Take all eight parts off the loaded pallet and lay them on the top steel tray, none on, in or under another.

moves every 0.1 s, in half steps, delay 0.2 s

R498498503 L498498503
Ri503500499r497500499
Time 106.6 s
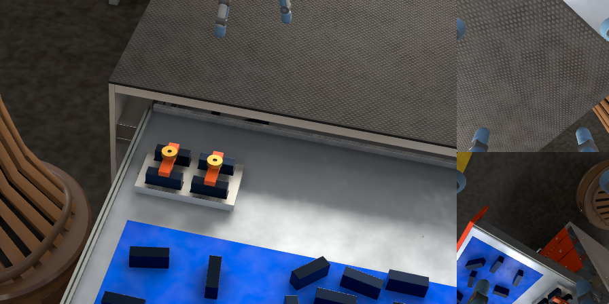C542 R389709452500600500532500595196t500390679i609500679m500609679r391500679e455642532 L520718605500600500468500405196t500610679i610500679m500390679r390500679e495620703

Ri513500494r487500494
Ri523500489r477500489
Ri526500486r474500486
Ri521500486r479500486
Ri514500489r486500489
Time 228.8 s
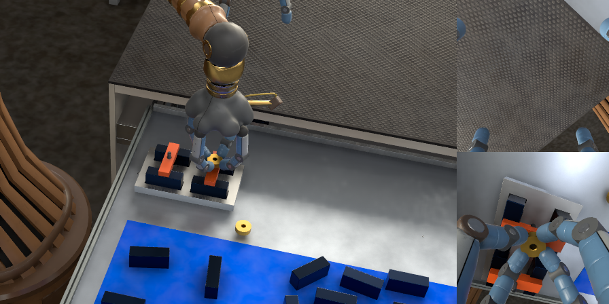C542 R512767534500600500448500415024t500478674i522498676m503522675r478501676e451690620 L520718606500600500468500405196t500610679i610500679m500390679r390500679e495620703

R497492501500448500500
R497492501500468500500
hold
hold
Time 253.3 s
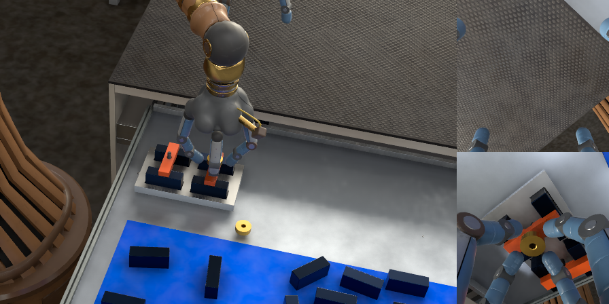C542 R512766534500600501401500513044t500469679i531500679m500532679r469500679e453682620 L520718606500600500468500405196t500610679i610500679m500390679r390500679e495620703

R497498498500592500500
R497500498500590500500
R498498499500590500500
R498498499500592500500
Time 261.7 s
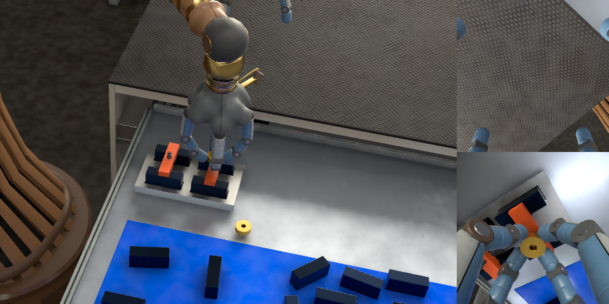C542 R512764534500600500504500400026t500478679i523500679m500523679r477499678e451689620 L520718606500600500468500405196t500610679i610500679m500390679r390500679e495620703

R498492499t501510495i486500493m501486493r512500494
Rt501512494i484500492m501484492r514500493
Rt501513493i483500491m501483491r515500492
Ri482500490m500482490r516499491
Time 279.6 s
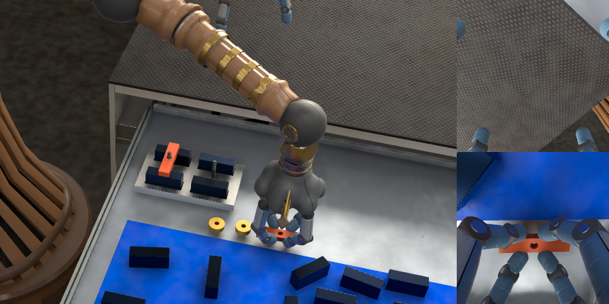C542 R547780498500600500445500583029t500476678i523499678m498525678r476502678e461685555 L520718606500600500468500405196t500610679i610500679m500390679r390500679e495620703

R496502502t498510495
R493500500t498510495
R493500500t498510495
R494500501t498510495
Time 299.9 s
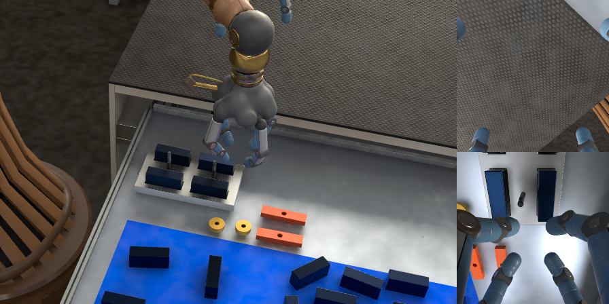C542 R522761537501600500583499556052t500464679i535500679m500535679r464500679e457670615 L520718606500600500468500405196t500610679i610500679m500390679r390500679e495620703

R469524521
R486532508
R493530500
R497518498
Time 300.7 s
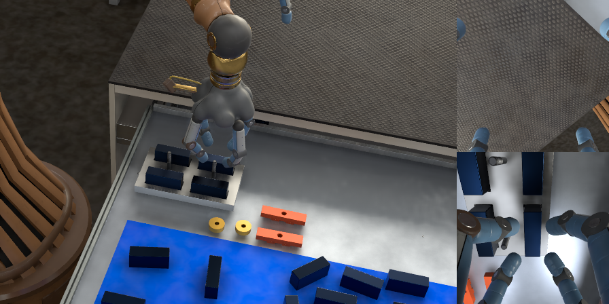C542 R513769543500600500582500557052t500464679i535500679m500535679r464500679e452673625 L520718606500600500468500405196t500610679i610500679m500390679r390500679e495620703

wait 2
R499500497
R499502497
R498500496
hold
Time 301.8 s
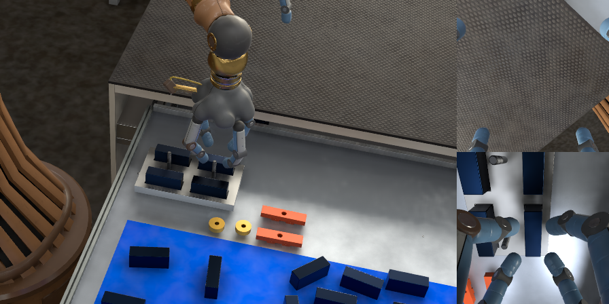C542 R514769543500600500582500557052t500464679i535500679m500535679r464500679e452673624 L520718606500600500468500405196t500610679i610500679m500390679r390500679e495620703

R498518499
R497520501e501522491
R497518501e500522493
R497514501
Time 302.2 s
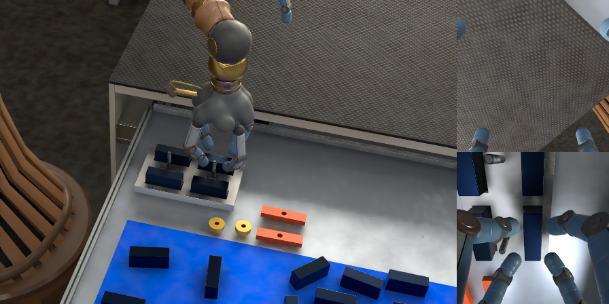C542 R514772543500600500583500556052t500464679i535500679m500535679r464500679e452675624 L520718606500600500468500405196t500610679i610500679m500390679r390500679e495620703

R497510498
hold
hold
hold
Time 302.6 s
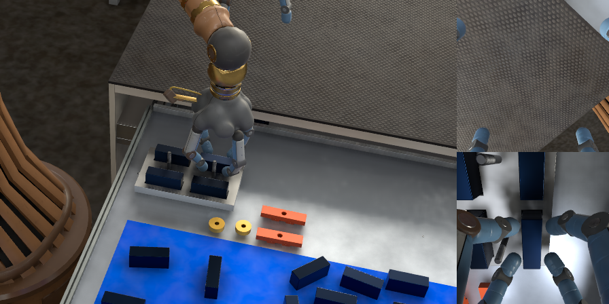C542 R514776543500600500583500557052t500464679i535500679m500535679r464500679e452678623 L520718606500600500468500405196t500610679i610500679m500390679r390500679e495620703

hold
hold
R497498501
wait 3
Rt500504500i494500499m500495500r505500500
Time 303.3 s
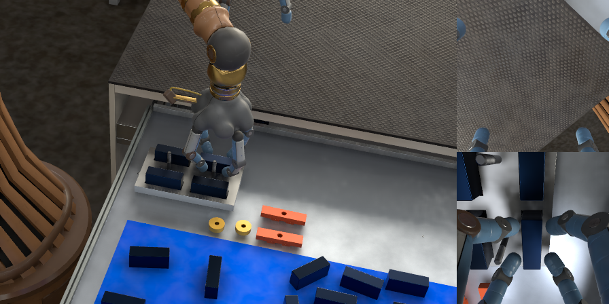C542 R514776543500600500582500557052t500464679i535500679m500535679r464500679e452678624 L520718606500600500468500405196t500610679i610500679m500390679r390500679e495620703

hold
Rt500504500i494500500m500495500r505500500
Rt500504500i495500500m500494500r505500500
Rt500504500i495500500m500494500r505500500
Rt500502500i495500500m500494500r502500500
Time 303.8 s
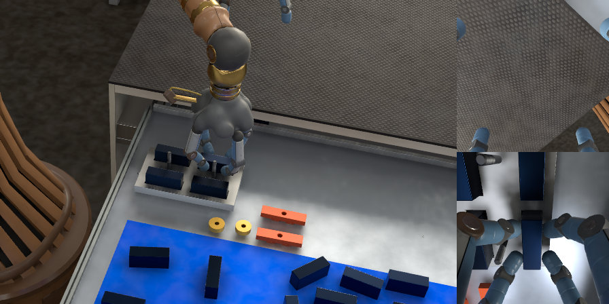C542 R514776543500600500583500557043t500468679i530500679m500530679r469500679e452678624 L520718606500600500468500405196t500610679i610500679m500390679r390500679e495620703

Rt500502499i496500498m500496498r504500498
Rt500508496i488499494m499488494r512501494
Rt500514493i481499489m499481489r520501489
Rt500515493i480498489m498480489r522501489
Rr519503491
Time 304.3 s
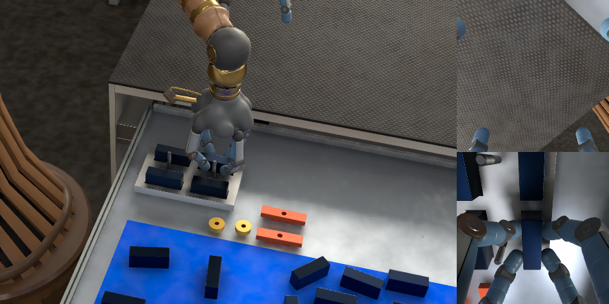C542 R514776543500600500582500557036t500471679i526501679m501526679r472499679e452678624 L520718606500600500468500405196t500610679i610500679m500390679r390500679e495620703

Ri482495490m495483490r516505492
Ri482494491r515506493
Ri482493491r515507493
hold
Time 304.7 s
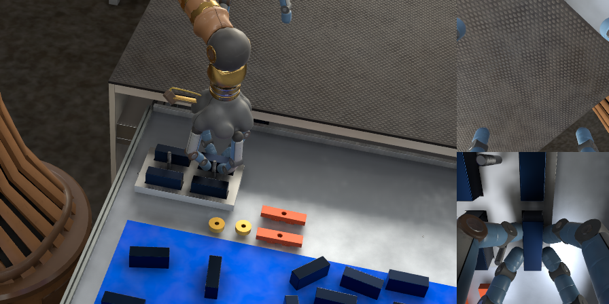C542 R514776543500600500582500557031t500473678i524503677m503523677r476496677e452678624 L520718606500600500468500405196t500610679i610500679m500390679r390500679e495620703

R497496501t500513493i482492490m494483491r515508492
R498492499
R497488498i482491490m493483491r515509492
R497486498
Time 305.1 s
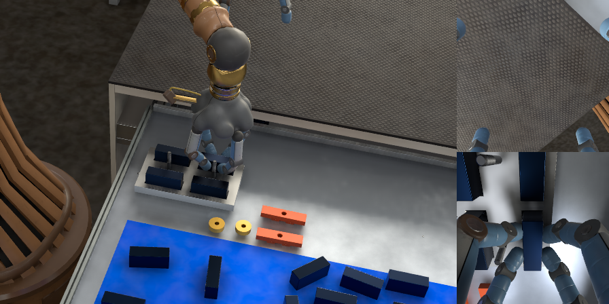C542 R514776543500600500582500557031t500473678i524503677m503523677r476497677e452678624 L520718606500600500468500405196t500610679i610500679m500390679r390500679e495620703

R496486500i482490490m492483491
R496488500
R497490498i482488490r515510492
hold
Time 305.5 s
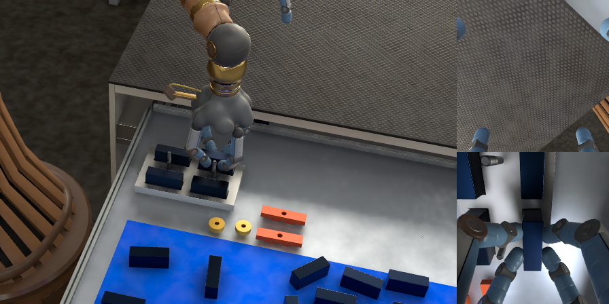C542 R514773543500600500582500557031t500473678i524503677m503523677r476497677e452677624 L520718606500600500468500405196t500610679i610500679m500390679r390500679e495620703

R498496499
Ri482487490m491483491r515511492
hold
R496494500t501513493i482486490r515512492
R496488500
R497478498
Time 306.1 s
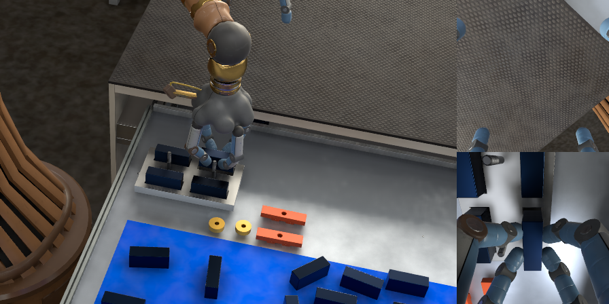C542 R514772543500600500583500557031t500473678i524502677m503523677r476497677e452676624 L520718606500600500468500405196t500610679i610500679m500390679r390500679e495620703

R497468498t501513493m489483491r515513492
R499460497
R502450497
R519454493
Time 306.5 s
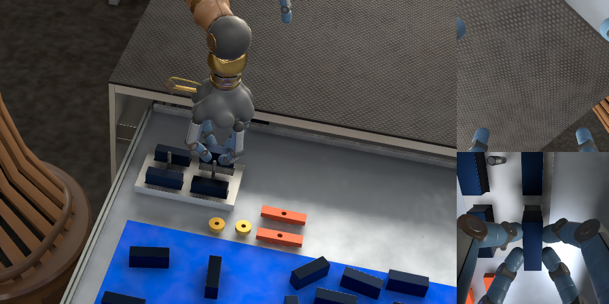C542 R514768543500600500582500557031t500473678i524502677m503523677r476497677e452674625 L520718606500600500468500405196t500610679i610500679m500390679r390500679e495620703

R541472487
R555490482
R564498480t501513493m488483490r515514491
R563502478
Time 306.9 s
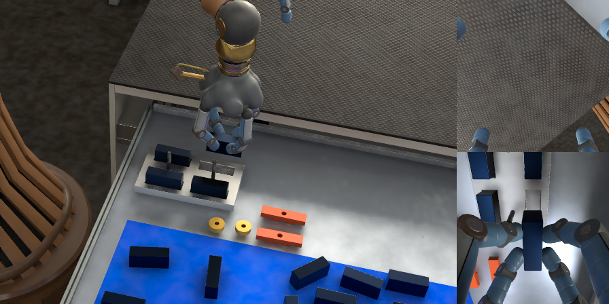C542 R518760542500600500583500556031t500473678i524502677m503524677r476497677e454669622 L520718606500600500468500405196t500610679i610500679m500390679r390500679e495620703

R561502477
R560504476
R558508474t501513493m487483490r515514492
R554514472
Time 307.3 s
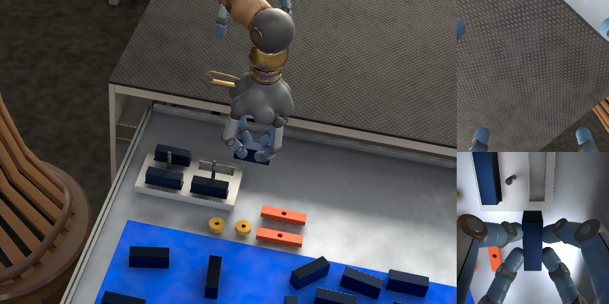C542 R533761537499600500583501556031t500473677i524502677m503524677r476497677e459671609 L520718606500600500468500405196t500610679i610500679m500390679r390500679e495619703

R553520471
R546528474
R535540481
R520542491
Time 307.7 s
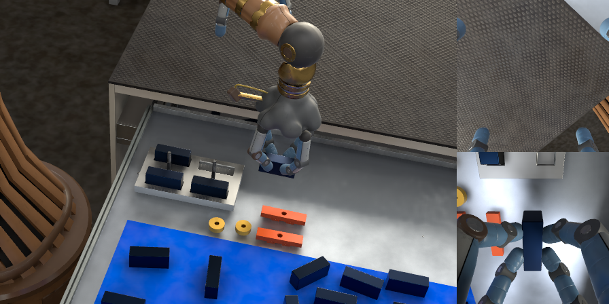C542 R544763532499600500582501557031t500473677i523502677m502524677r476497677e463674592 L520718606500600500468500405196t500610679i610500679m500390679r390500679e495619703

R505538496t501513493m486483490
R500528500t501513493
R498518499t501513493
R496510500t501514493
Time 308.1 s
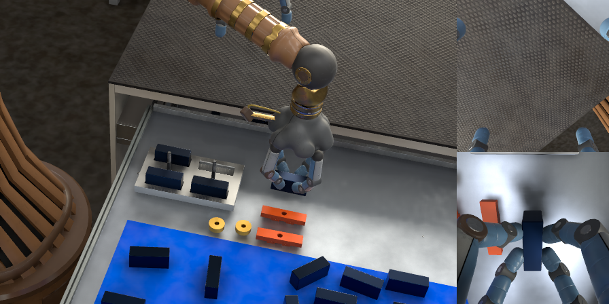C542 R552773529499600500582501557031t500473677i523502677m502524677r476497677e463679581 L520718606500600500468500405196t500610679i610500679m500390679r390500679e495619703

Rt501514493
Rt501514493
Rt501514493
Rt501514492
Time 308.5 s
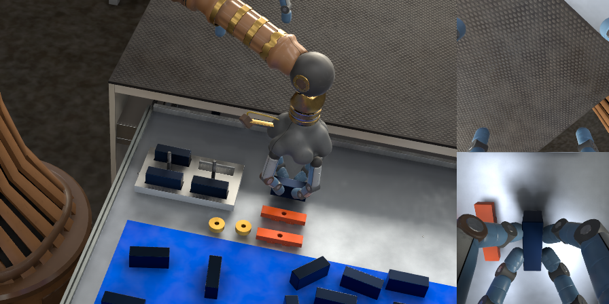C542 R552776529500600500582500557031t500473678i523503677m502524677r476497677e463681580 L520718606500600500468500405196t500610679i610500679m500390679r390500679e495619703

Rt501514492
Rt501514493
R496498500t501514493
R497500498t502514493
R497502498t502514493
R496502500t502514492
R494502501t502514492
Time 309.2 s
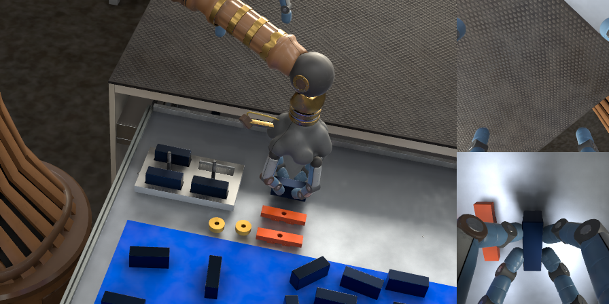C542 R552777529500600500582500557031t500473677i523503677m502524677r476497677e463681580 L520718606500600500468500405196t500610679i610500679m500390679r390500679e495619703

R494502501t502514492
R496500500t502514493
R497500501t502514493
R496502500t502514493
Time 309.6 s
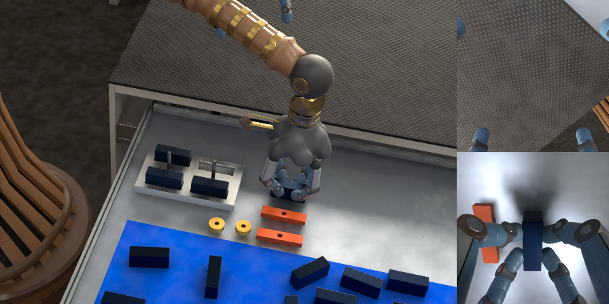C542 R552778529500600500583500556031t500473677i523503677m502524677r476497677e463682580 L520718606500600500468500405196t500610679i610500679m500390679r390500679e495619703

R496502500t502514492
R496502500t502514492r516514491
R494502501t502514492
R496496500t502514492
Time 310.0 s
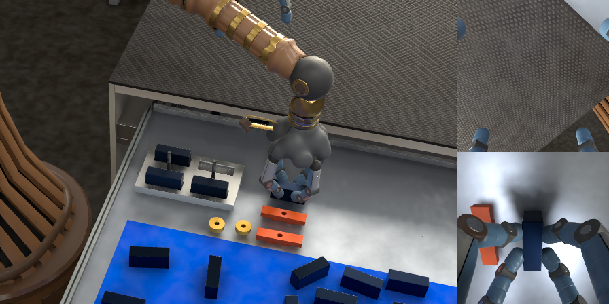C542 R552779529500600500583500556031t500473677i523503677m502524677r476497677e463683579 L520718606500600500468500405196t500610679i610500679m500390679r390500679e495619703

R496496500t502514493
Rt502514493
Rt502514493
Rt502514492
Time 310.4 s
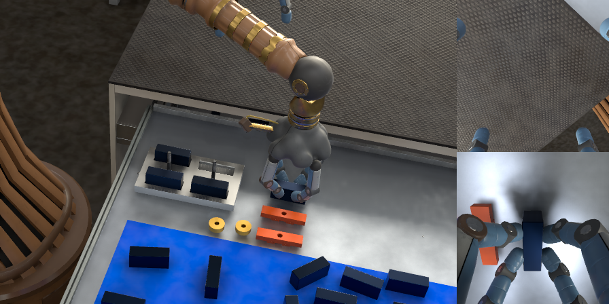C542 R552779529500600500583500556031t500473677i523503677m502524677r476497677e463683579 L520718606500600500468500405196t500610679i610500679m500390679r390500679e495619703

Rt502514492
Rt502513493i483489490m490483491r515511492
R496498500t501506497i492496496m496492496r507504497
Rt500499500i500499500m499500500r500500501
Rt500499500i501500500m500501500r499500500
Rt500499500i501499500m499502500r498501500
